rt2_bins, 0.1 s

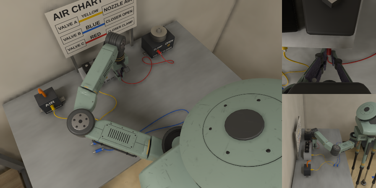R 719 -41 919, 0 0 -100, 4 -100 0, 12. Base. Camera 154 213 1779, 41 -28 -87, -56 -83 1

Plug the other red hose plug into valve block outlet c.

0 130 128 128 128 128 128 241 128 128 128
